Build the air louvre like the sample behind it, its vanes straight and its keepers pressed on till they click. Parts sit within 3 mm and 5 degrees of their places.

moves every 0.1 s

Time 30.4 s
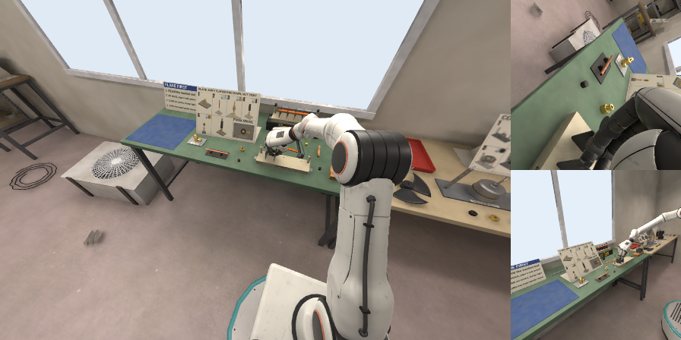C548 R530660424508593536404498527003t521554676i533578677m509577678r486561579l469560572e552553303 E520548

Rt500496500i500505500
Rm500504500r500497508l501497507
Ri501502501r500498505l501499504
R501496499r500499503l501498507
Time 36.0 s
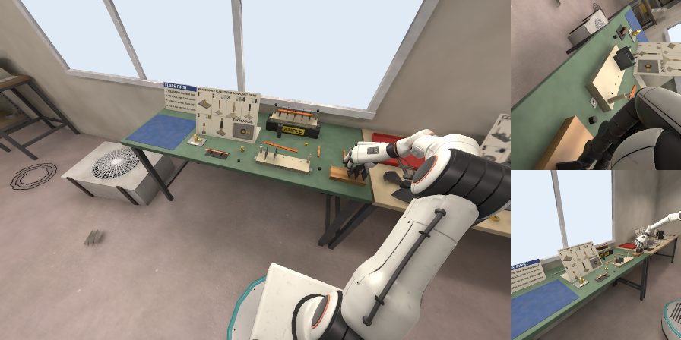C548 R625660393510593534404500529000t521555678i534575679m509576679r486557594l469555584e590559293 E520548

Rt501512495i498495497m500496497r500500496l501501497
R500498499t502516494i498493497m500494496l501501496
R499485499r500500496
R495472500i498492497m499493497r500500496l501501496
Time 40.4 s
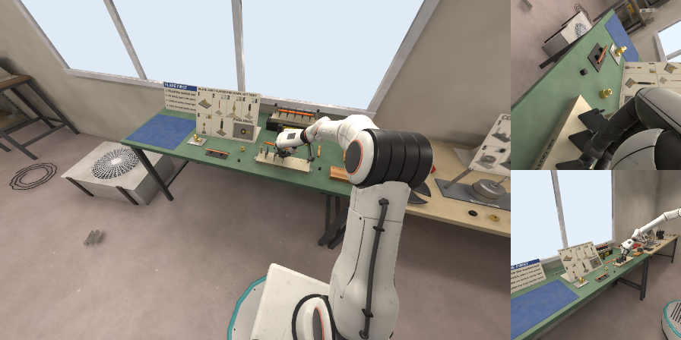C548 R542660420508593535406495534000t521557676i534575678m509576678r486561579l469559572e557551300 E520548

hold
R500499499t501511496i499495498m500495497
Rt500504499i500498499m500498499
Rt500499500i500501500m500501500
Rt500499500i500502500m500501500
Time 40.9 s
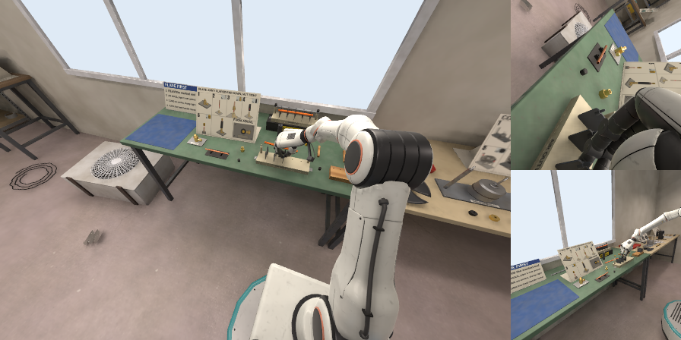C548 R542660420508593535406495534000t521556677i534575678m509577678r486561579l469559572e557551300 E520548

Rt500498500i500502500m500502500
Rt500498500i500502500m500502500
Rt500495500i500507500m500505500r500499502l500499502
Rm500505500l501496504
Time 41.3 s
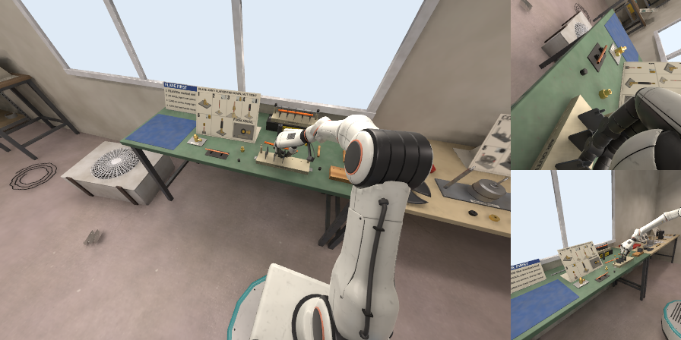C548 R542660420508593535406495534006t521552677i534580678m509580678r486561580l469559572e557551300 E520548

Rr500497508l500499506
Ri499501500r500498505l502497506
R501497499t500499500r500496506l501499507
R502485498r500498505l501499506
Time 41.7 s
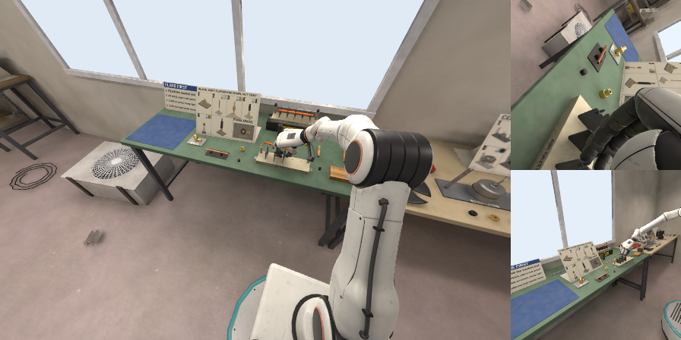C548 R542660420508593535406495534013t521550677i534584678m509584678r486558587l470555579e557551300 E520548

R506473497
R521470493500500499500r500500503
R536476488r500501502
R545482485r500501502
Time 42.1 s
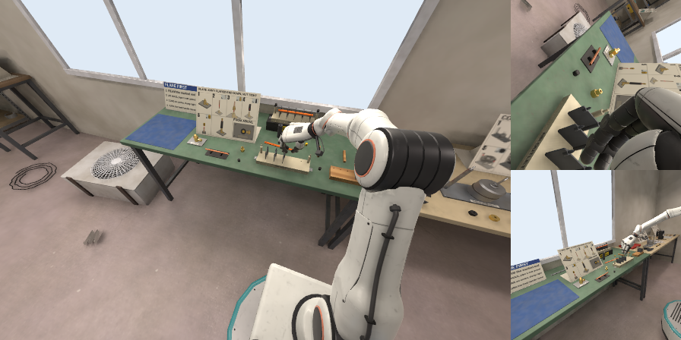C548 R551649418509593536406496534014t521549677i533584678m509584678r486556592l470555584e559547295 E520548

R548489484499499500500
R550494484499499499500
R550496484
R550497484499500499500
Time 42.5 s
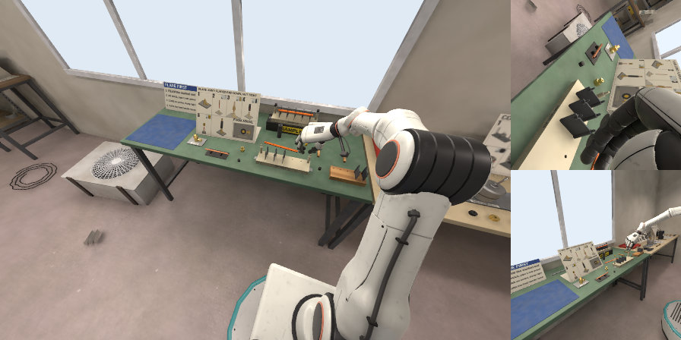C548 R571645411508593536406496533014t521549677i533584678m509584678r486557593l470555584e566546291 E520548

R550498484499499499500
R550499484
R550500484499500498500
R549500484499500498500
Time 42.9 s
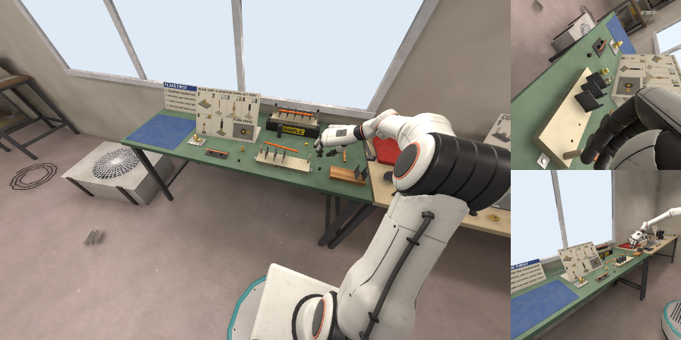C548 R590644405509593536405496532014t521549677i533584678m509584678r486557593l470555584e573548290 E520548

R547500484
R546501485499499499500
R544501486
R543501487499500499500
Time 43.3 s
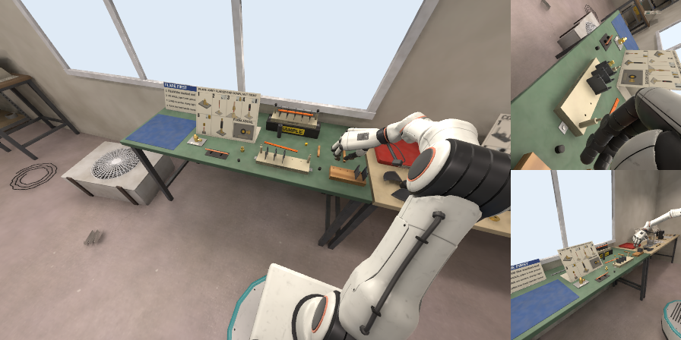C548 R612645398509593536405498531014t521549677i533584678m509584678r486557593l470555584e581551290 E520548

R542501486499500499500
R539501487
R536502488499500499500
R528505491
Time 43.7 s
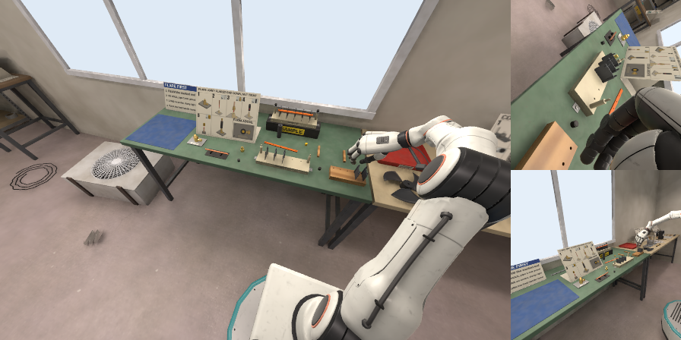C548 R627645393510593535405498530014t521549677i533584678m509584678r486557593l470555584e589556290 E520548

R520506493
R510504496500500499500
hold
hold
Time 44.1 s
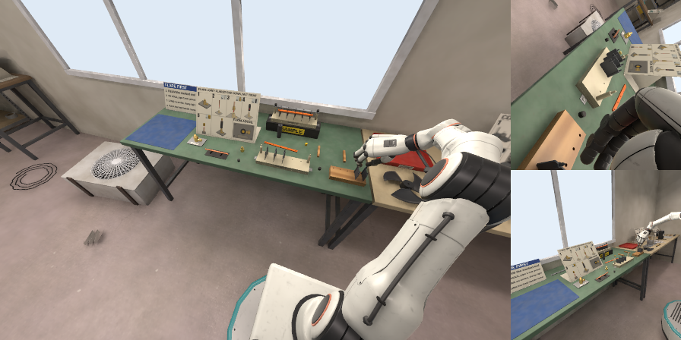C548 R634647391510593535405499530014t521549677i533584678m509584678r486557593l470555584e592559291 E520548

hold
hold
hold
R498499500
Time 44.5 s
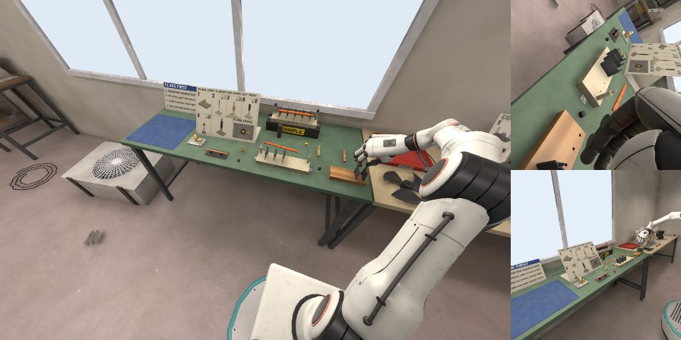C548 R634647391510593534405500530014t521549677i533584678m509584678r486557593l470555584e592558291 E520548

hold
hold
hold
R500509498
R501519498
